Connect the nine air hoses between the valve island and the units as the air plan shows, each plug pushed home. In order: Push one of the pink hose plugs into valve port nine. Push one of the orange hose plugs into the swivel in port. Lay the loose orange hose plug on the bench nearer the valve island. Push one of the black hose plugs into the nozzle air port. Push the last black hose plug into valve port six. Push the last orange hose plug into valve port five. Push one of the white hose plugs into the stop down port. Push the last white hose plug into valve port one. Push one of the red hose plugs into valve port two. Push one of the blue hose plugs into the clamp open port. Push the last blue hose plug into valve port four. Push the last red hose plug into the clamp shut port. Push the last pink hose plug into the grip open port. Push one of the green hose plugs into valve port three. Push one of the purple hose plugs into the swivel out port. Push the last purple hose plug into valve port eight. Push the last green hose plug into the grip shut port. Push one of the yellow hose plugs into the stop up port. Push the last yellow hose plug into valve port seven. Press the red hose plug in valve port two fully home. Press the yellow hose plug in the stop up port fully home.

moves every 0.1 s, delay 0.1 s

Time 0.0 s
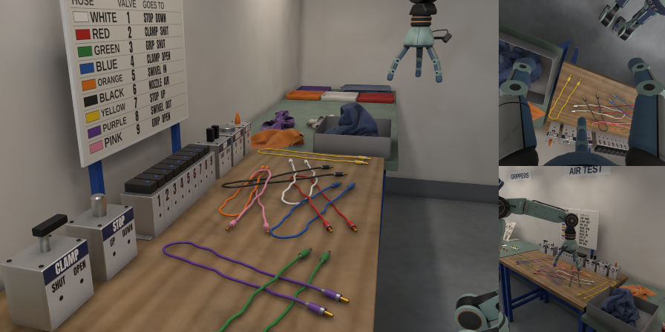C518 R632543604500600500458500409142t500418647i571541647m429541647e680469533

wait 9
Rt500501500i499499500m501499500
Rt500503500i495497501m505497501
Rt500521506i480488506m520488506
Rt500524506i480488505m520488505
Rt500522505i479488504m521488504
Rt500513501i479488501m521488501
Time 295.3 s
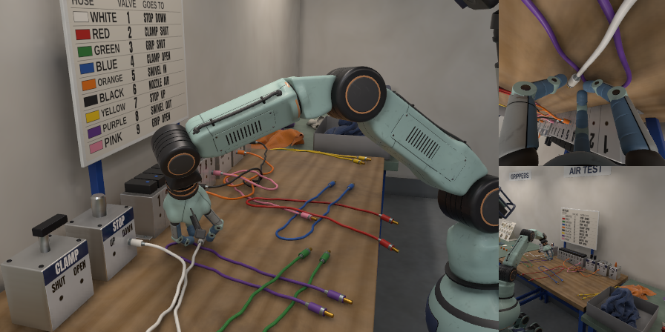C518 R470610465503588547401497513021t500466646i510505647m491505647e550534458

R508501499
R505502499
R503504499
hold
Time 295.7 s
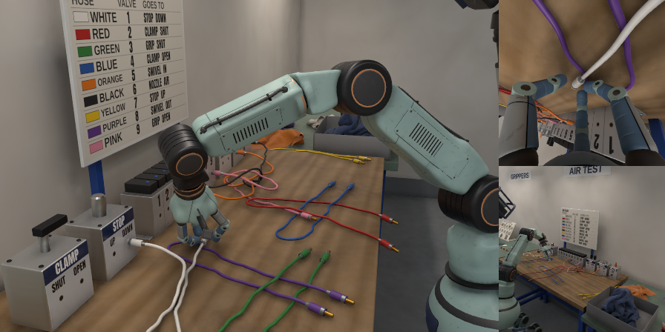C518 R473611465503588547401496513021t500466646i508507646m491505647e551532459

hold
hold
hold
hold
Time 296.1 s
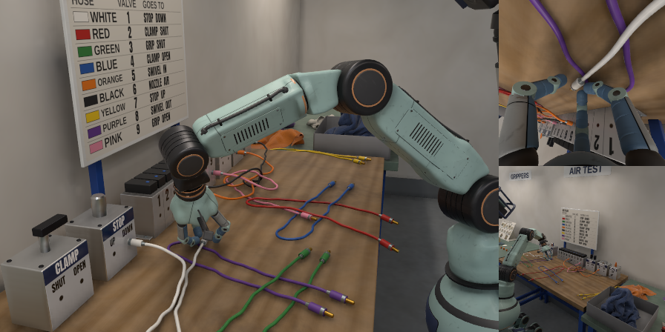C518 R473611465503588547401496513020t500466646i507508646m491505647e551532459

R497504502499500500500
R493505503497500500500
R494505503
hold
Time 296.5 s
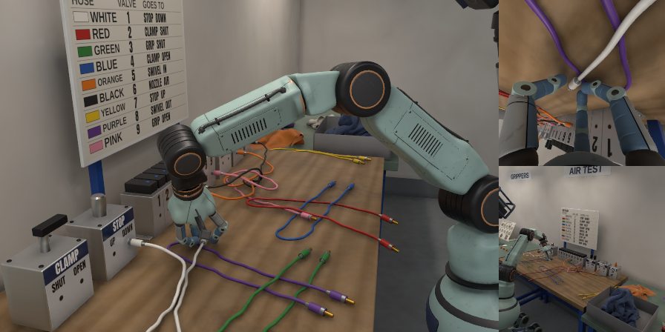C518 R471612465503590544401496513018t500466646i506502644m491505647e550533459

hold
hold
R500502500t500511500i503504503
R500502498
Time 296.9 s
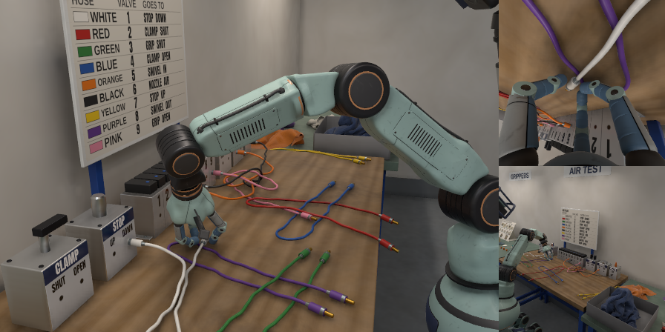C518 R471612465503590544401497513016t500468646i506502643m491505647e550533459

R500503498t500512500
R500504499t500502499i499500501m506496498
R499506500t500513494i486492492m521487487
R499507500t500524487i474485479m534481473
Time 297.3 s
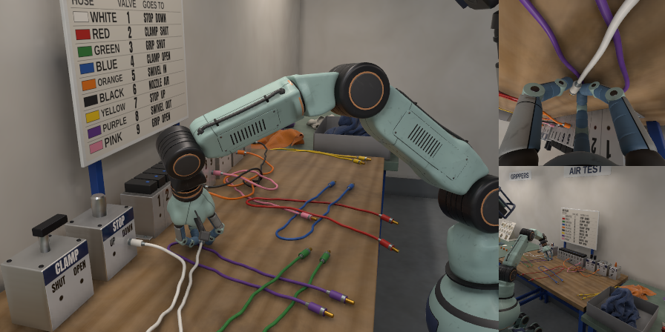C518 R471612464503590544401496513008t500476646i503502643m492503647e550533459

R500506501t500529483i470483471m537480464
Ri471483472
hold
hold
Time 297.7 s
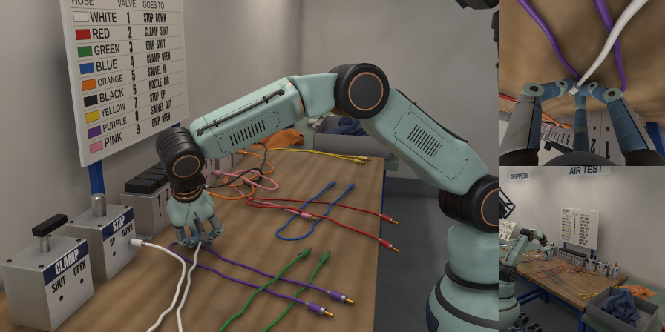C518 R471613464503590544401496513005t500478645i502501642m493502646e550533459

Rt500527485
hold
hold
hold
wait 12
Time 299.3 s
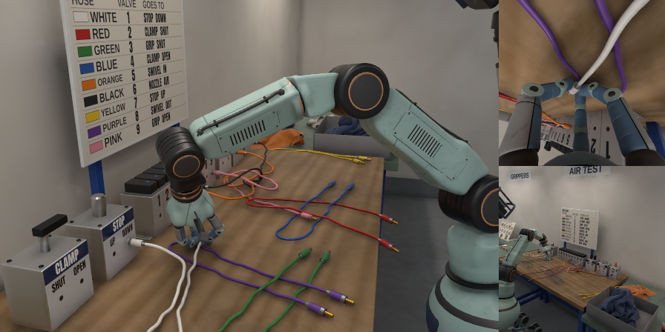C518 R471613464503590544401497513005t500478645i501501642m493501646e550533459

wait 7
R500504501
R500498503
R500491505501499500500
R501479512503494499500
R502472519507488498500
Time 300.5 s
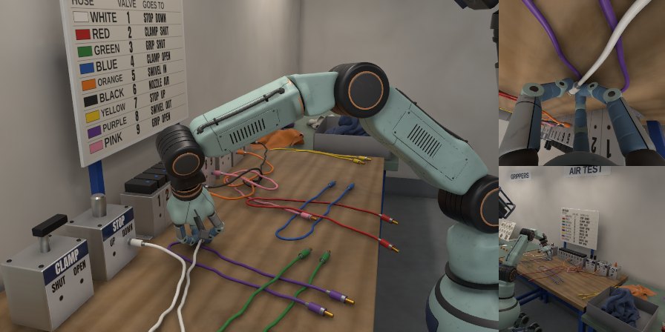C518 R471611465503589545401497512005t500478645i501501642m493502646e550533459

R502476526511482498500
R500484529512479498500
R496488522508486499500
R492490515
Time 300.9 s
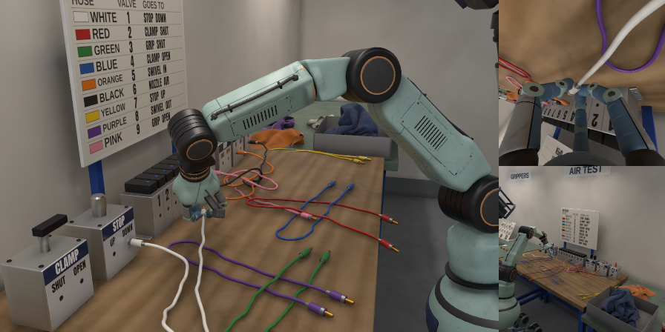C518 R471600477491582557401500485005t500478645i501501642m493501646e557525462

R491493514501500500500
R494495516501498500500
R496498508499489500500
R496501499497478499500
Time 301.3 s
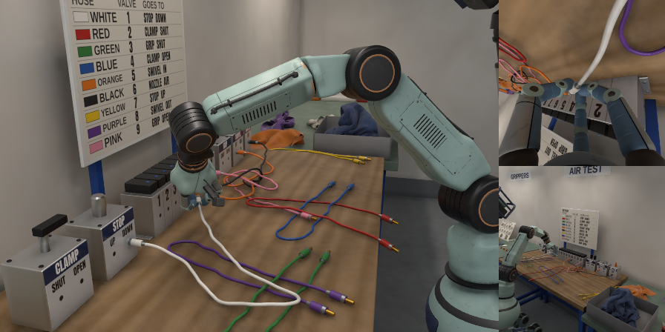C518 R468598483489581557402500481005t500478645i501501642m493502646e558524465

R496503494496469499500
R497503492495465498500
R497503491495464497500
R496504491496465497500
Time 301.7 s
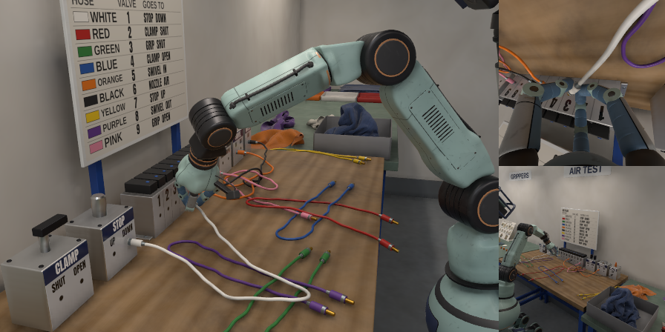C518 R466599480468585542421501439005t500478645i501501642m493501646e567517469

R496504492496468497500
R496504494497472497500
R495505495498476497500
R495506496499481498500
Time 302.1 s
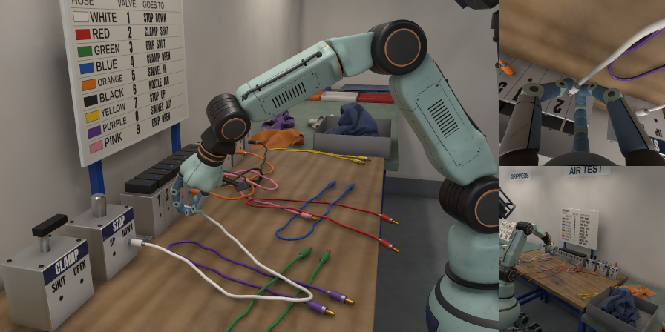C518 R464601477458588523452500412005t500478645i501501642m493501646e570515471

R496506497499489498500
R497504499
R498502499500499500500
hold
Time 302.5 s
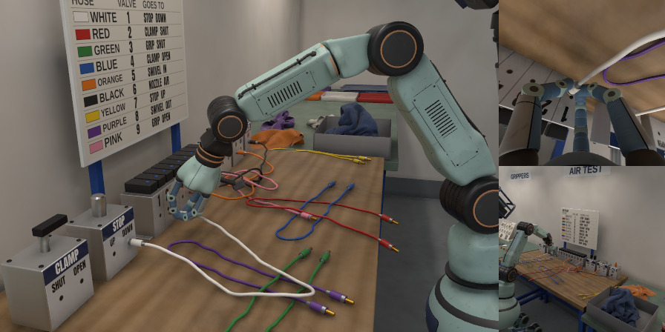C518 R462603475457589514469500405005t500478645i501501642m493501646e569515472

hold
hold
hold
R497500499500498499500
R493499497500497499500
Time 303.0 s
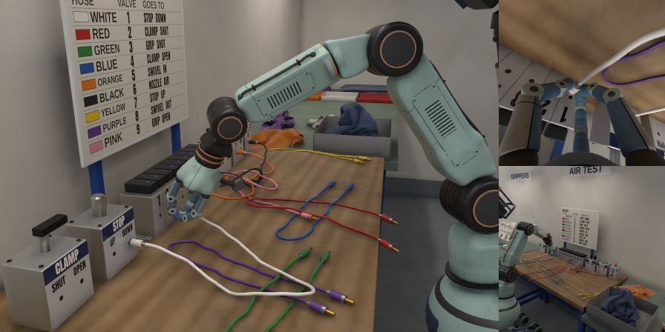C518 R462603475457589514470500405005t500478645i501501642m493501646e569516472

R493499497
R494499499500499500500
R495500500
R496501500
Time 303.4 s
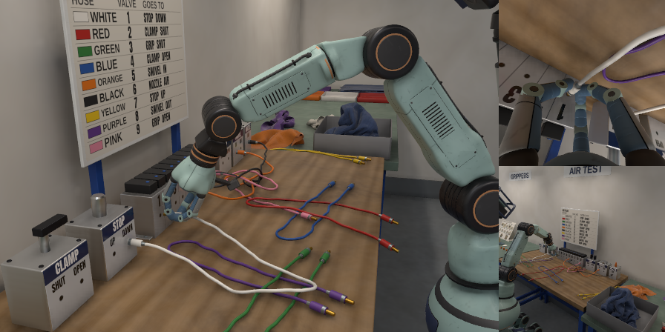C518 R459603474457589513472501404005t500478645i501501642m493501646e567517472

R497502500
R497502501
R496501501
R496501501
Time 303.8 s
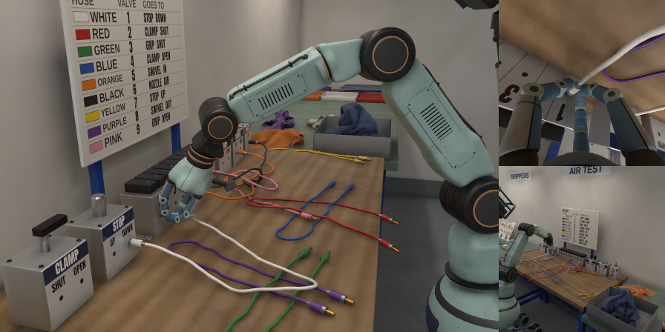C518 R458604474457590513472501404005t500478645i501501642m493501646e565518472

R496500501
R496499501
hold
hold
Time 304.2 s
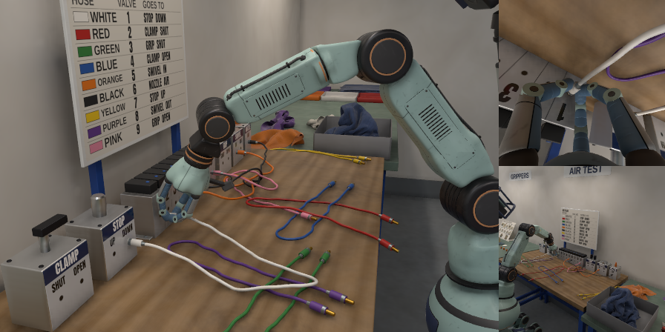C518 R456604474458590513472501404005t500478645i502501642m493501646e564519472

hold
R494501502
R490501503
R488501504
R488500504500499501500
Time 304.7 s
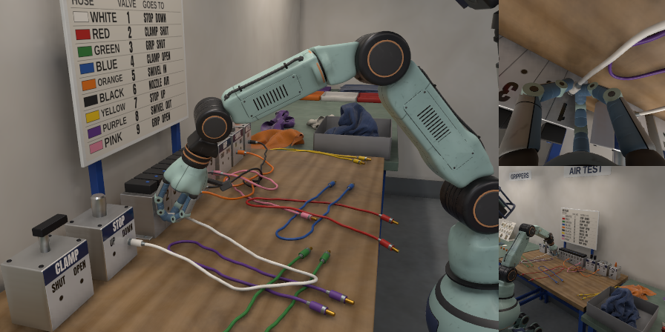C518 R455604475458590513472501404005t500478645i502501643m493501646e563520472

R487500504m536482465
R488501504
R489500503
hold
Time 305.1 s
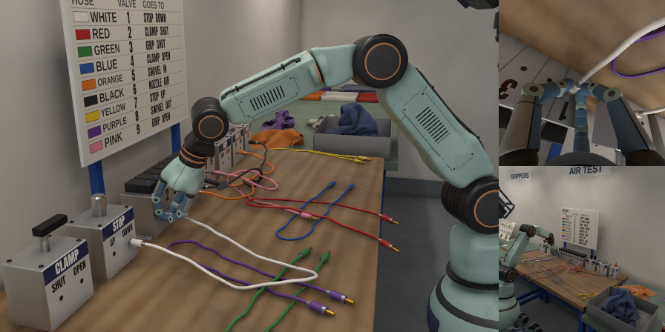C518 R454604475457589513472501404005t500478645i504501643m495501646e562521472

R493501502i469484471
R496501501
hold
hold
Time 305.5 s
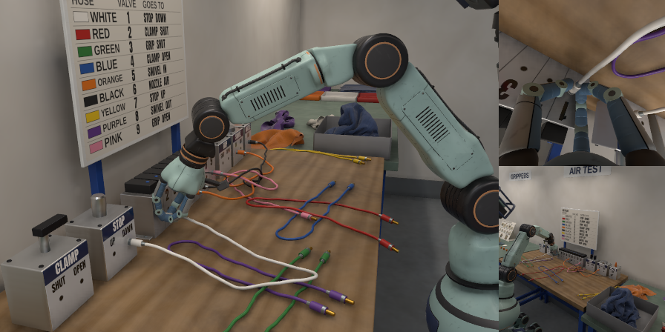C518 R454604475457589513472500404005t500478645i503501643m495501646e562520472

hold
R497500501
R499500500
hold
Rm535482464
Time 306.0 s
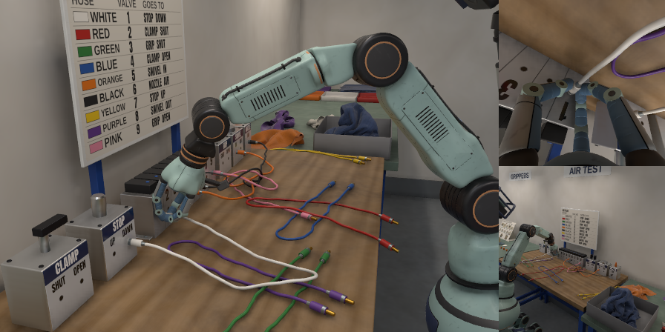C518 R454604475457589513472500404005t500478645i503501643m494501646e563520472

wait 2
Rt500491500i503503502m501500499
Rt500484499i507505503m496502500
Rt500485498i507505503m495503500
Rt500488499i504504502m495503500
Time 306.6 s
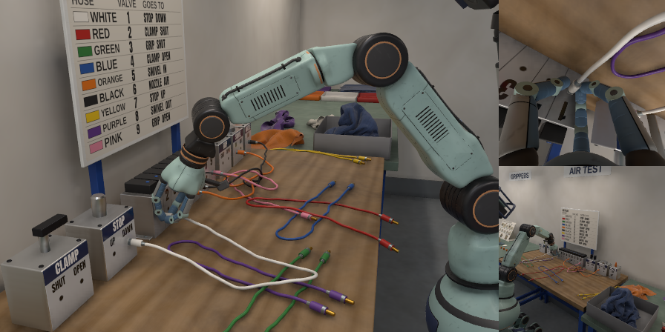C518 R454604475457589513473500404018t500465644i509504646m494502645e563520472

Rt500501501m493503502
Rt500506501m492502503
Rt500507501m491501504
Rm492499504
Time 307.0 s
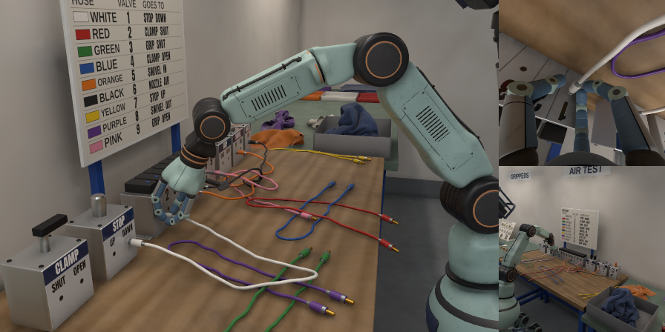C518 R454604475457589513473500404018t500467645i510506646m493503646e563520472

Rm494497503
Rm495496503
Rm494496503
Rm494496502
R500499501m495497500
R502493502m495498498
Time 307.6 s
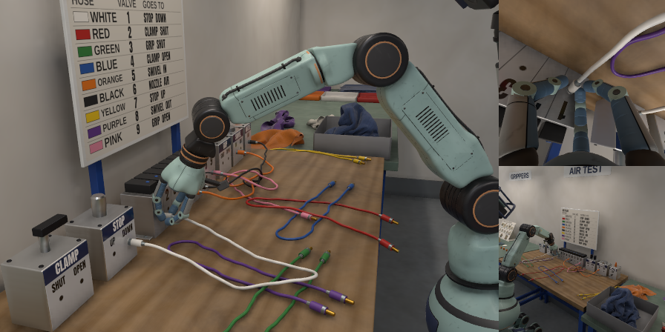C518 R454604475457589513473500404018t500468645i510506646m493501648e563520472

R506484503499501499500m493501499
R518473509499501497500m494503499
R530468517499501494500m500504499
R539472526497501491500t500499501m504503500
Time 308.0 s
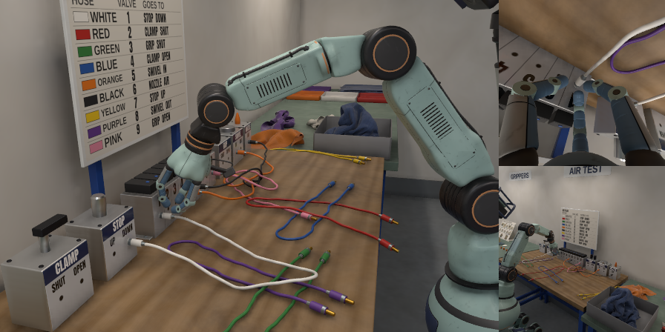C518 R461594479461591512472500404021t500468645i510506646m487502646e570515473

R543481533496502487500
R545490537495503485500t500498501
R546496538495503485500t500499501m501501500
R546502539495502485500
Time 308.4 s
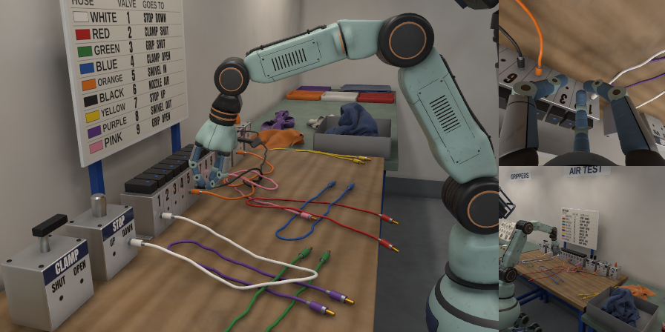C518 R481588494479598506468499405020t500467646i510506646m491504647e578511478

R544506539495502484500
R539510536496502486500
R532513530497502489500
R523513520498501493500
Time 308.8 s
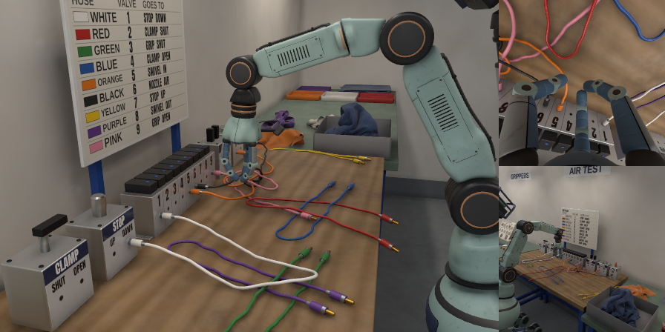C518 R498592508497600500466499406021t500466646i510506646m491505647e580510482

R512511511
R505506505
hold
hold
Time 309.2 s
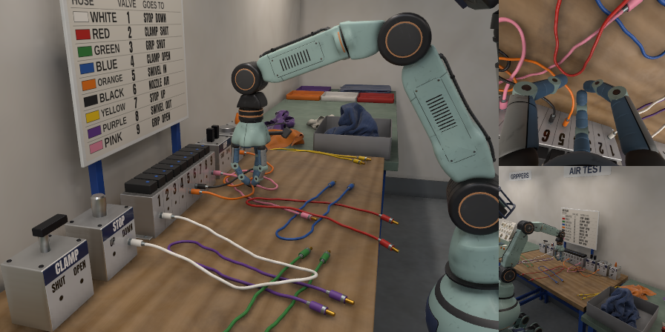C518 R501595511500600500466500406021t500466646i510506646m491505647e580510482

hold
hold
R500517494
R500533489
R500535492
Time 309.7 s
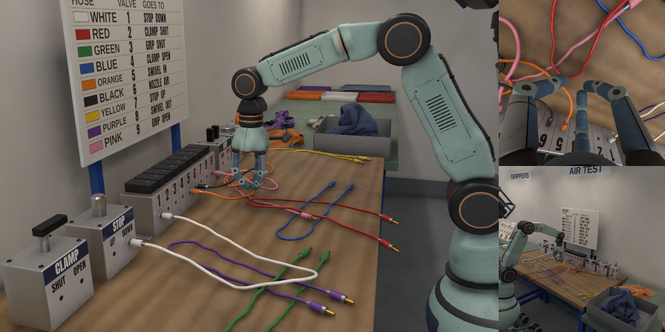C518 R501602509500600500466500406021t500466646i510506646m491505647e578511482

R501529497
R501522499
R500515500
R500509500
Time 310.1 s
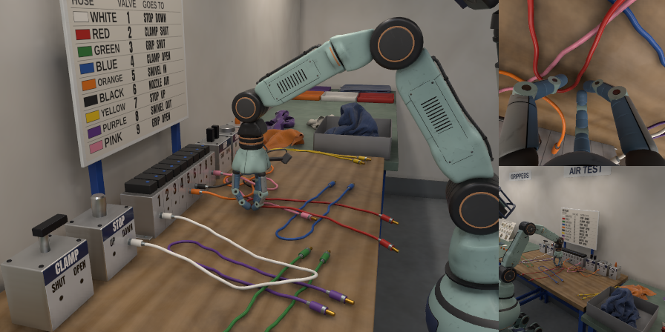C518 R501612508500600500466500406021t500466646i510506646m491505647e575513483

R500505500
hold
hold
R500501500t500505500i496498500m504498500
hold
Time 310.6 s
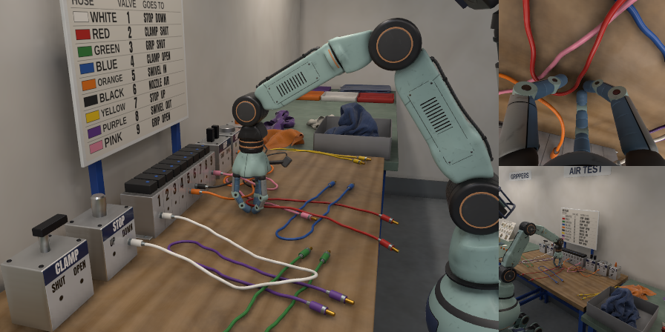C518 R501613508500600500466500406019t500467646i509505646m492505646e575513483

R500502500t500505500i496498500m504498500
R500504500t500505500i496498500m503498500
R500506501t500505500i496498500
R500507501500500499500t500505500
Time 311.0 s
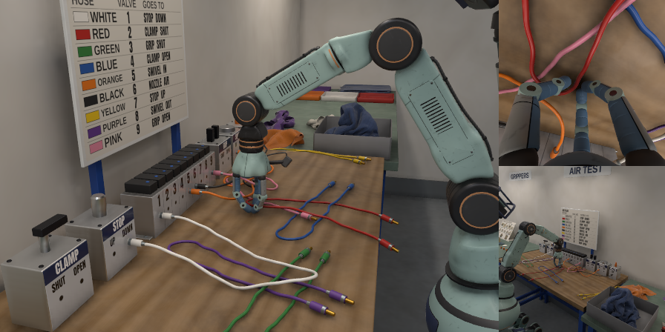C518 R501613508500600500466500406011t500474646i507503647m494503647e575513483

Rt500505500
Rt500505500i496498499m504499499
Rt500505500i494498499m506498499
Rt500505500
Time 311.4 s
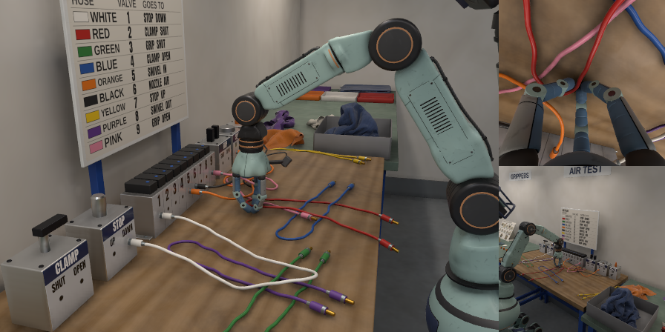C518 R501613508500600499466500406006t500480647i507503647m494502647e575513483

Rt500505500i494497499m506498499
Rt500505500
Rt500505500
Rt500506499
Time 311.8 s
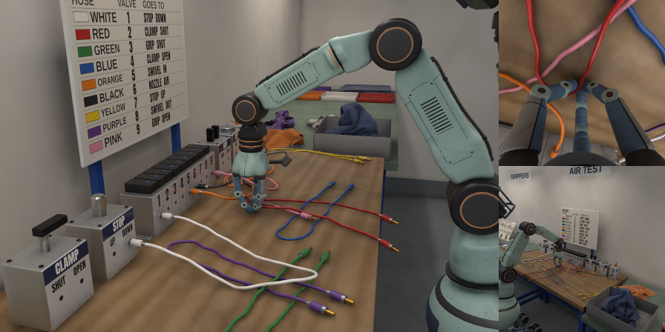C518 R501612508500600499466499406003t500484647i506502648m495502648e575513483

Rt500507497i489495494m511495494
Rt500519490i475486481m525486481
Rt500529481i463480465m536480465
Rt500531479i461478460m539478460
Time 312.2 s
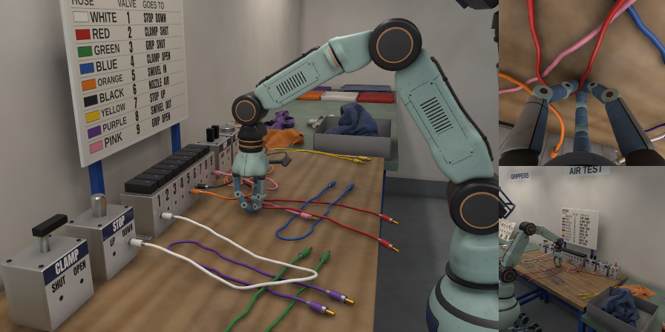C518 R501613508500600499466500406000t500487647i505502647m495501647e575513483

Rt500530479
Ri461479461
Rt500527481
hold
hold
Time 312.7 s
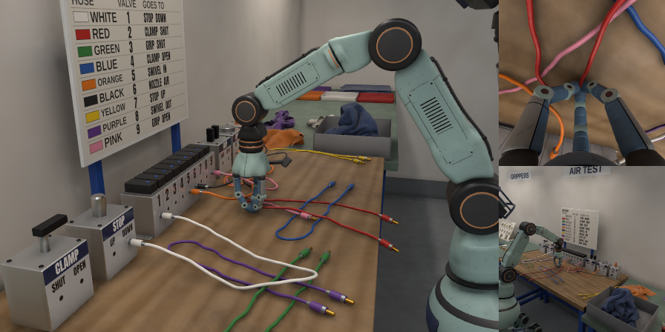C518 R501613508500600499466499406000t500489645i505500647m496499647e575513483

R500497502
R498486501
R487479498501498501500
R475480496501495502500
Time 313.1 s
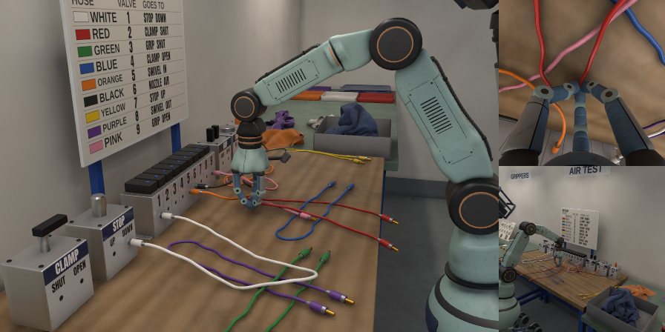C518 R499608508500600500467500406000t500489645i505500647m496499647e575513483

R468482495501494502500
R468482493501494502500
R472485483500490503500
R475488474500487504500
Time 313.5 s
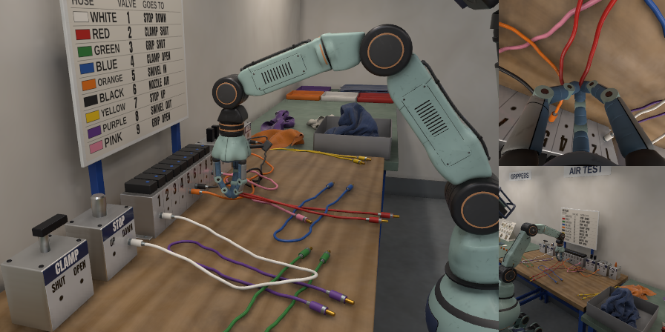C518 R486600504497600501477500403000t500489645i505500647m496499647e569517482

R476489470500485504500
R476489468500484504500
R484492466500484504500
R493496464500484504500
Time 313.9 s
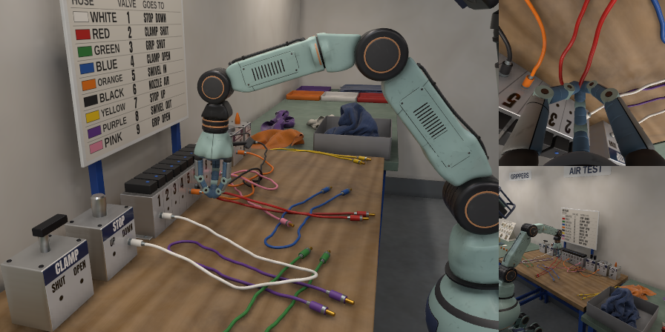C518 R477596492492600500497500400000t500489645i505500647m496499647e567518480

R496497463499483503500
R496497464499482503500
R495497464499482503500
R496497463499483503500
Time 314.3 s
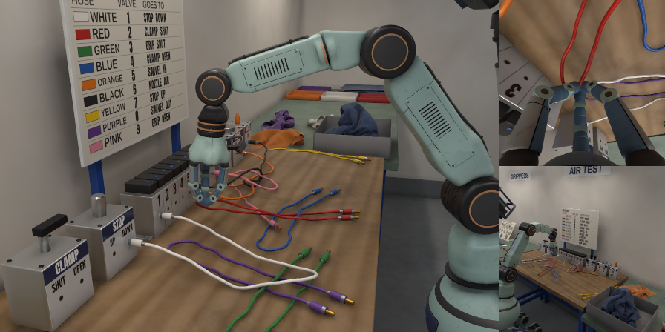C518 R475595474488599496526500404000t500489645i505500647m495499647e568516475

R496497463498483503500
R496497466498484503500
R497498479499490502500
hold
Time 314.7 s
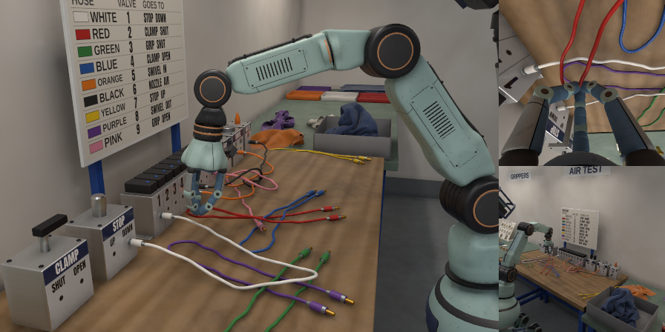C518 R474594460485599492546500411000t500489645i505500647m495499647e568516471

hold
hold
hold
R503510497500502499500
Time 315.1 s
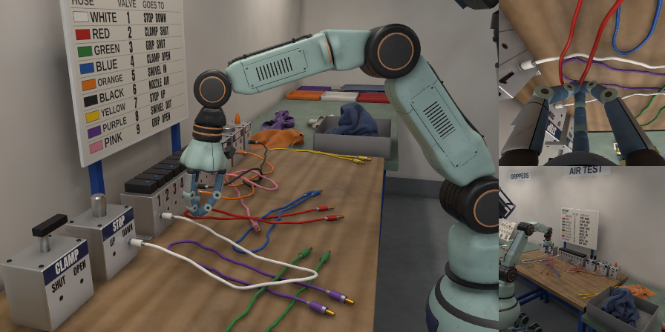C518 R473594460485599492546500411000t500489645i505500647m495499647e568516472

R505520494501504498500
R505524492501505498500
R505522493501505498500
R504514496501504499500
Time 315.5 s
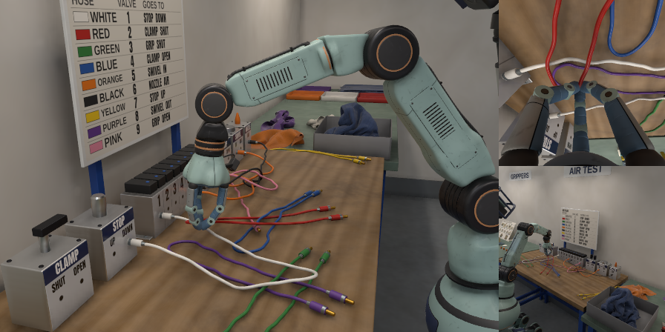C518 R476603457487599494540499409000t500489645i505500647m495499647e566517470

hold
hold
R500500500
Rt500510493i474488479m526489479
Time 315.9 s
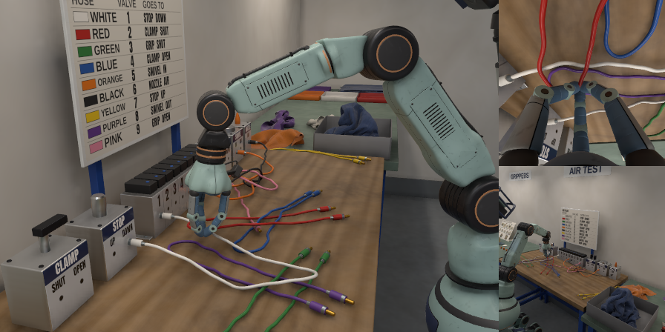C518 R476604457487599495539500408000t500489645i505500647m495499647e566517470

Rt500483502i507507501m494508501
Rt500474506
Rt500472506i507507500m493508500
Rt500472502i509506500m492506500
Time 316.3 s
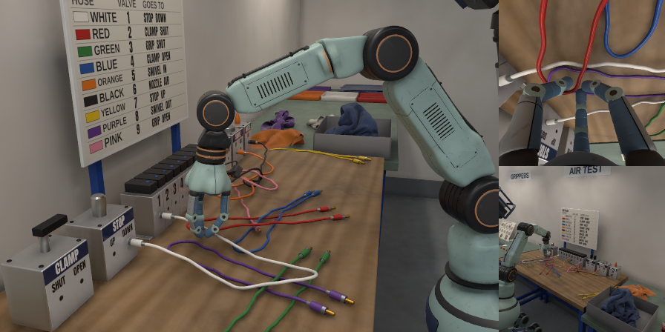C518 R476604457487599495539500408022t500466650i510505647m491505647e566517470

Rt500477499i510506501m490506501
Rt500478497i512507502m488507502
Rt500483497i513508502m487507502
Rt500489497i513508501m487508501
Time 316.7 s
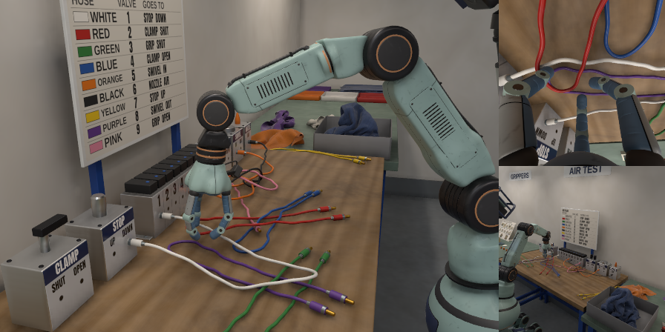C518 R476604457487599495539500408059t500439648i523513649m478512649e566517470

Ri513508500m487508500
Ri513508500m487508500
Ri514508499m486508499
Ri514508499m486508499
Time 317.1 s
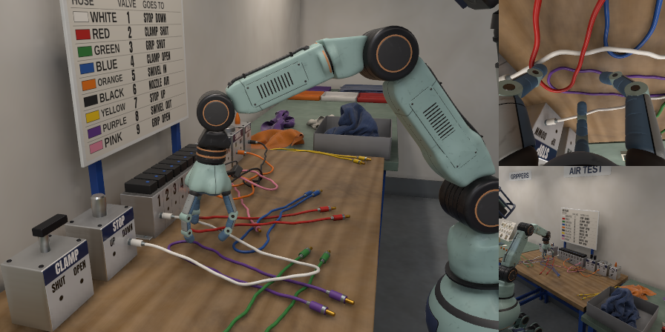C518 R476604457487599495539500408082t500435647i536521649m465520649e566517470

R500497500i514508498m486508498
R500485500m489506498
R499471500
R499463500
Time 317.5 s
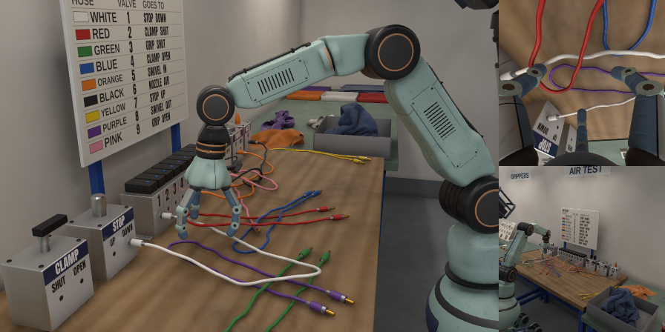C518 R476598457487599495539500408107t500434647i551529647m449529647e568516470

R500461500
R500462500
R500467500
R500480500
